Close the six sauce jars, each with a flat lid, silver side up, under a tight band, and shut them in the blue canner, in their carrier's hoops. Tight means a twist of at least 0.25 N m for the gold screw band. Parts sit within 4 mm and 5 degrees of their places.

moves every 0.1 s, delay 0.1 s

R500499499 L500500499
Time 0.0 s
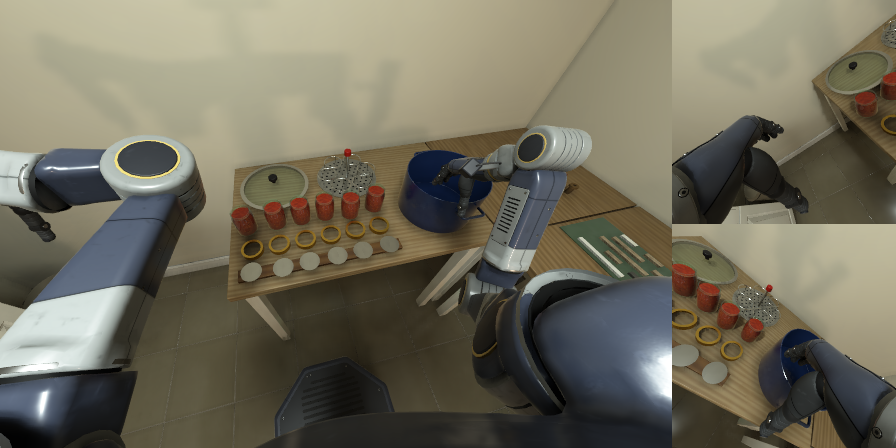C552 R573602356500600500477500597096t515488623i521606624m504606625r487607622l472604602e579617294 L369581326500600500523500403096t515512623i521394624m504394625r487393622l472396602e443549309

R500497499 L500497499
R500491499e500491500 L500491499e500492500
R500482499e499483500 L500482498e500483500
R500476498e500477501 L500476498e499478500
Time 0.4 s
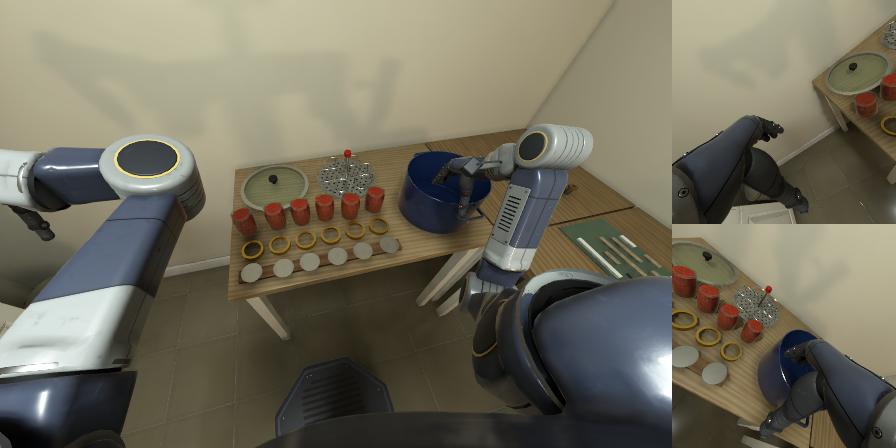C552 R573602356500600500477500597096t515488623i521606624m504606625r487607622l472604602e579616294 L369580326500600500523500403096t515512623i521394624m504394625r487393622l472396602e443549309

R500473498e502476504 L500473498e499477500
R500476499e501478503 L499476499e499479500
R499480499e499480501 L500480499e500481500
R499481499e499481499 L500482499e500481500
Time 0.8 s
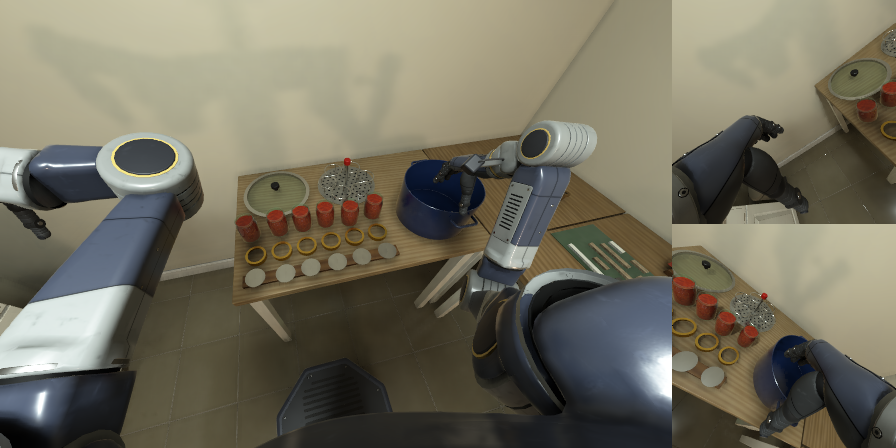C552 R573600356500600500477500597096t515488623i521606624m504606625r487607622l472604602e580617296 L369579326500600500523500403096t515512623i521394624m504394625r487393622l472396602e443549309

R500480499e500480499 L500481499e500480500
R500484498e498482497 L500484499e501482500
R500491498e497490496 L500491498e501489500
hold
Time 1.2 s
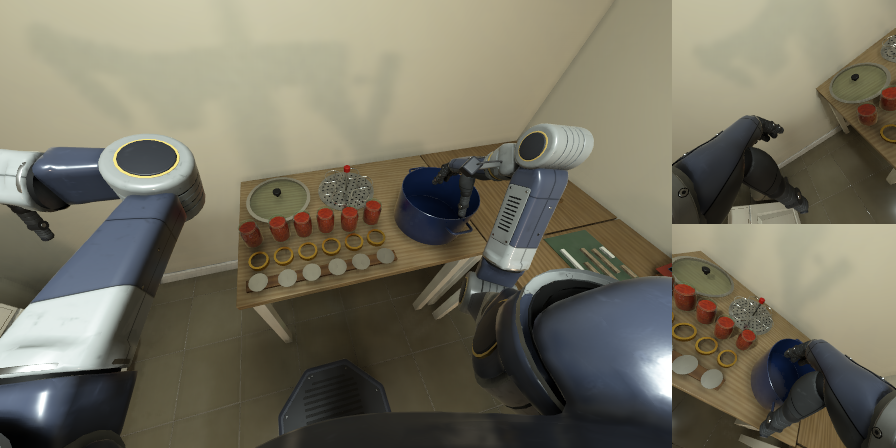C552 R573602356500600500477500597096t515488623i521606624m504606625r487607622l472604602e579617295 L369580326500600500523500403096t515512623i521394624m504394625r487393622l472396602e443550309

hold
hold
hold
hold
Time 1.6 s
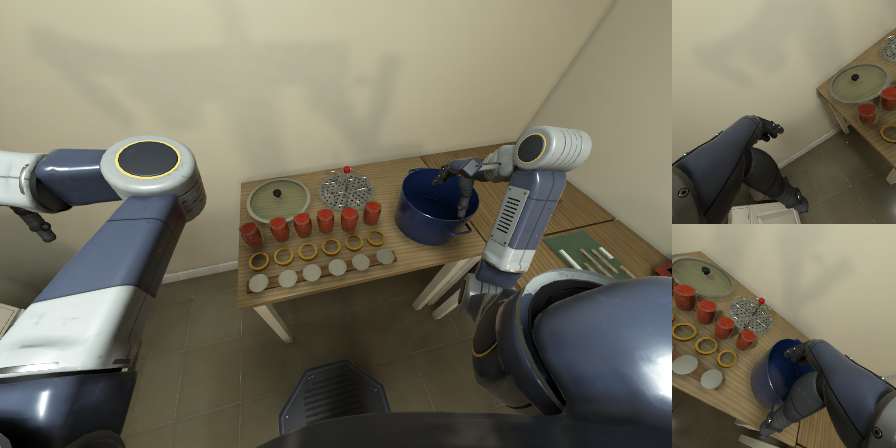C552 R573602356500600500477500597096t515488623i521606624m504606625r487607622l472604602e579617294 L369581326500600500523500403096t515512623i521394624m504394625r487393622l472396602e444549309

L499499498
L497499497500498501500
L494500495500496501500e497511501
L491501492500494502500e494516501
L488501490500492503500e494521501
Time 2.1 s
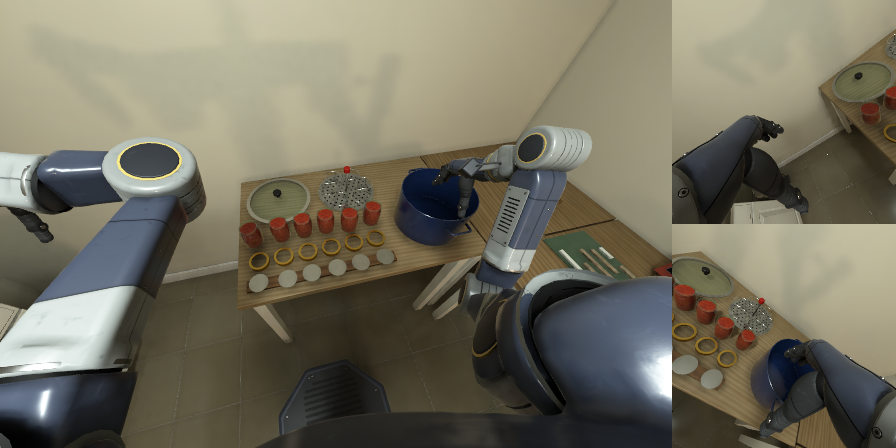C552 R573602356500600500477500597096t515488623i521606624m504606625r487607622l472604602e579617294 L368581325499600500526500403096t515512623i521394624m504394625r487393622l472396602e443551310

Re500500500 L486500488500490504500e493526500
L485499487500489505500e491530499
L485499486501488507500e491534497
L487498487501488508500e489539494
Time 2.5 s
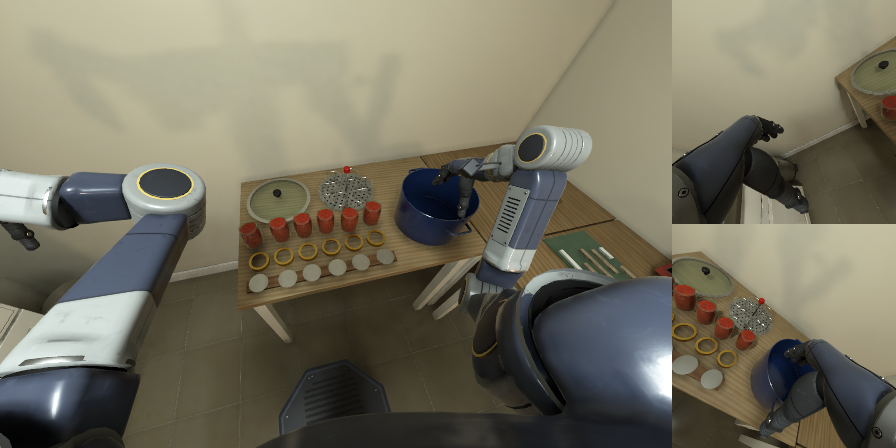C552 R573602356500600500477500597096t515488623i521606624m504606625r487607622l472604602e579617294 L362581320493600499539502408096t515512623i521394624m504394625r487393622l472396602e439561310

L489498489501489508500e489543491
L492499492502491509500e488545487
L497500496502493509500e488546483
L503502500502495508500e489547479
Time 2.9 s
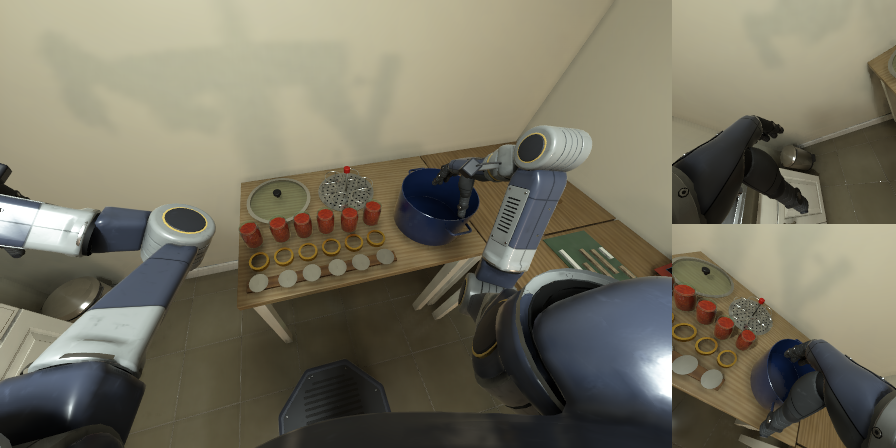C552 R573602356500600500477500597096t515488623i521606624m504606625r487607622l472604602e579617294 L356580316478598499554511417096t515512623i521394624m504394625r487393622l472396602e433585304

L509506504502498508500e490546474
L515511507501501507500e492545470
L521516510501504504500e494542467
L528522512501506502500e497539465
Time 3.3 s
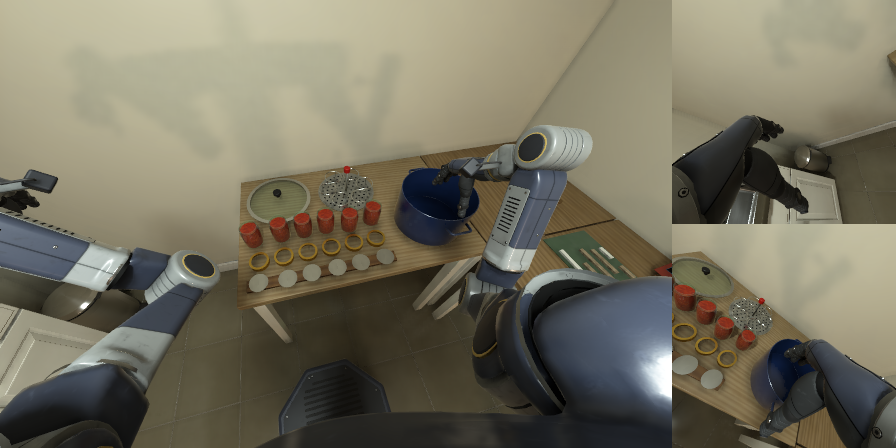C552 R573602356500600500477500597096t515488623i521606624m504606625r487607622l472604602e579617294 L360583318468595500555518418096t515512623i521394624m504394625r487393622l472396602e430601295

L534528512500507500500e500537463
L539532510499509497500e501533462
L544535508499510494500e503528462
L547536505499510492500e505524463
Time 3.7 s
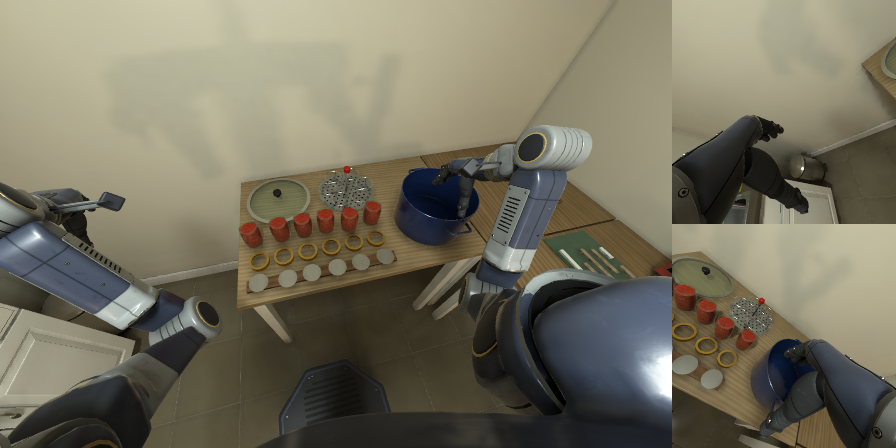C552 R573602356500600500477500597096t515488623i521606624m504606625r487607622l472604602e579617294 L375595324468595503545518413096t515512623i521394624m504394625r487393622l472396602e430617278

L548536501498510491500e507520465
L547534498498509490500e508516467
L546530495497509489500e508513470
L543526493497508489500e507509475
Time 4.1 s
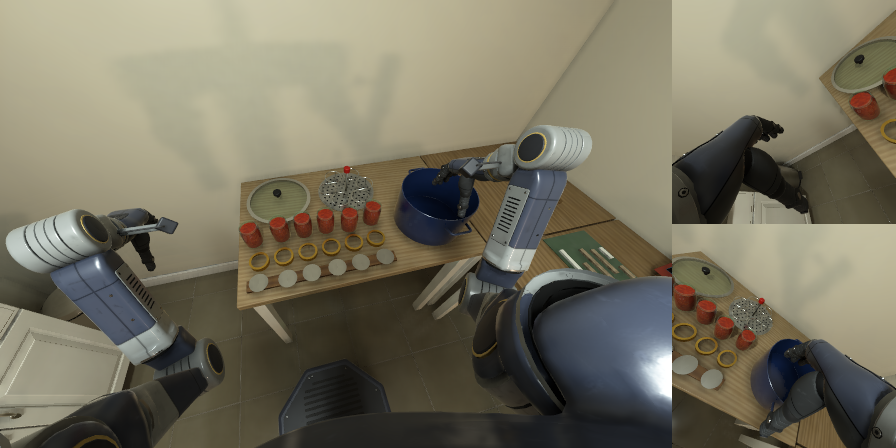C552 R573602356500600500477500597096t515488623i521606624m504606625r487607622l472604602e579617294 L396611325481598504534511406096t515512623i521394624m504394625r487393622l472396602e433627262

L538522492498506490500e507507478
L531517492498505491500e506506483
L524512493498504493500e504503489
L516508495498503495500
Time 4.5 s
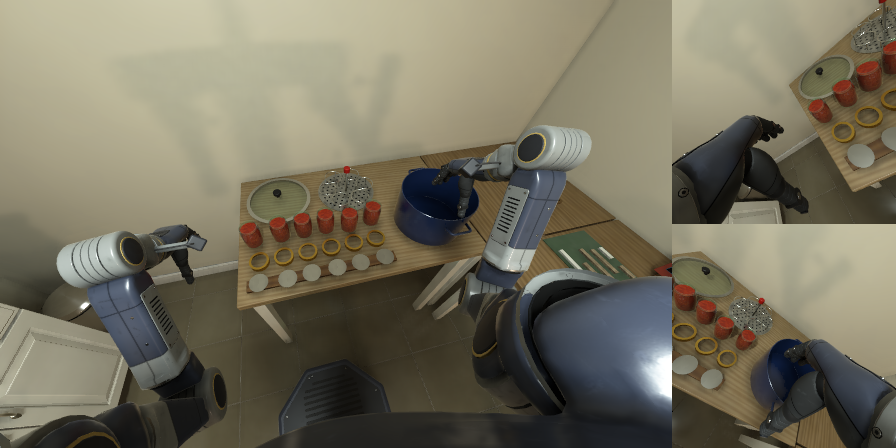C552 R573602356500600500477500597096t515488623i521606624m504606625r487607622l472604602e579617294 L414621322496600501525502403096t515512623i521394624m504394625r487393622l472396602e436631251

L507504497
hold
hold
hold
hold
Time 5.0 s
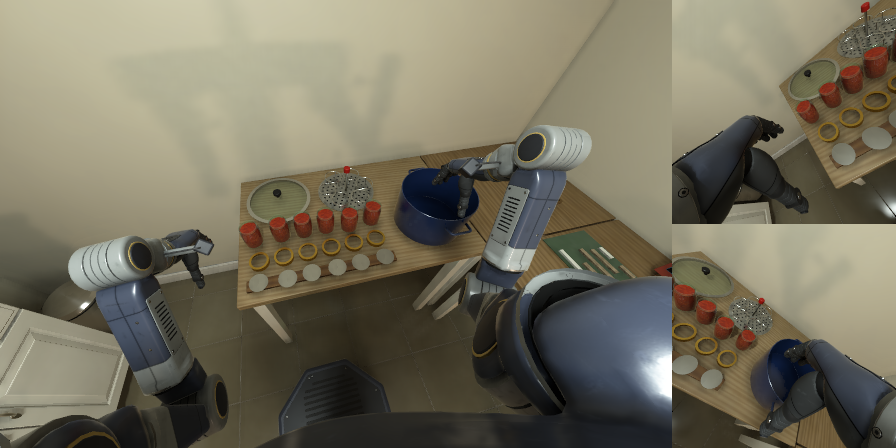C552 R573602356500600500477500597096t515488623i521606624m504606625r487607622l472604602e579617294 L419623321500600500523500403096t515512623i521394624m504394625r487393622l472396602e437631249

hold
L499499498
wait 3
B505498500
B515494500
B528489500
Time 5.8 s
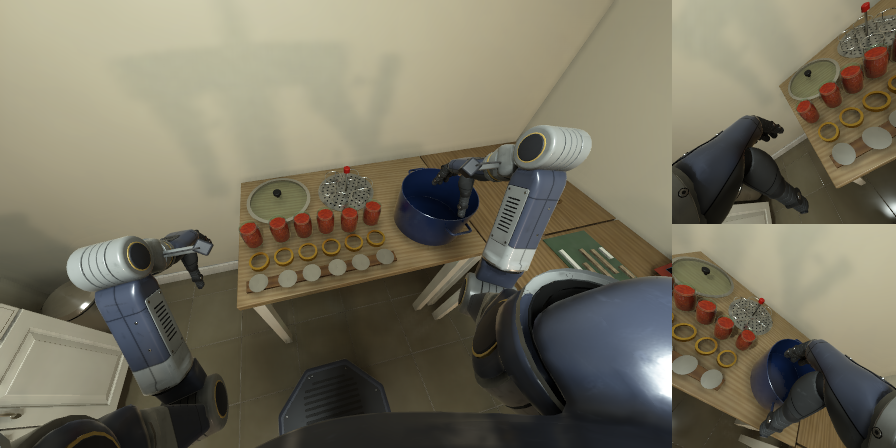C552 R573602357500600500477500597096t515488623i521606624m504606625r487607622l472604602e579617295 L418623321500600500523500403096t515512623i521394624m504394625r487393622l472396602e437631250

L501501504 B538485500
B545482501
B549481501
B548481500
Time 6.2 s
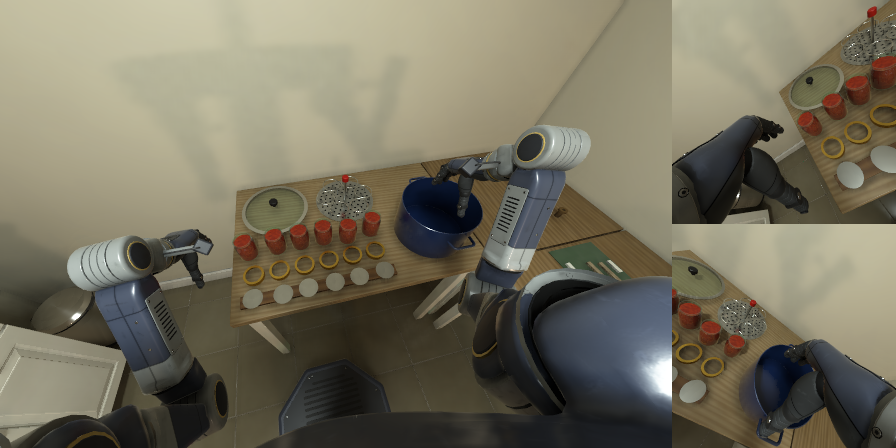C552 R573602357500600500477500597096t515488623i521606624m504606625r487607622l472604602e579617295 L418623321500600500523500403096t515512623i521394624m504394625r487393622l472396602e437631250

B544482500
B536485500
B526490500
B514495500
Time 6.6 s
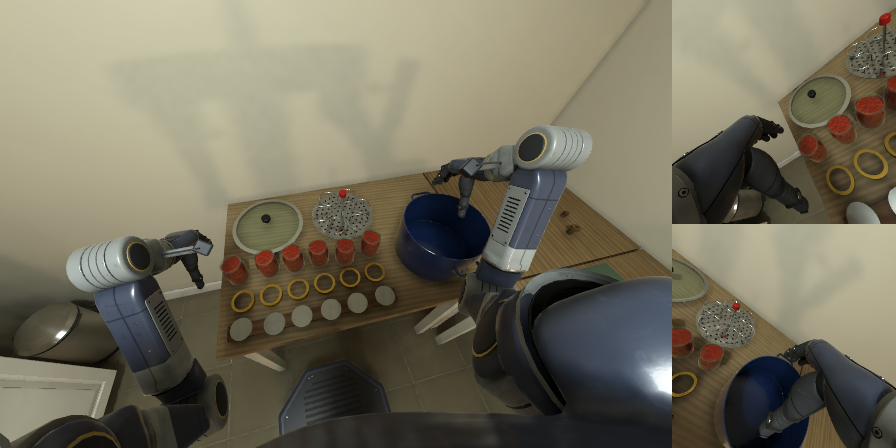C553 R573602356500600499477501597096t515488623i521606624m504606625r487607622l472604602e579616293 L419623320500600499523499403096t515512623i521394624m504394625r487393622l472396602e437631248

hold
hold
hold
hold
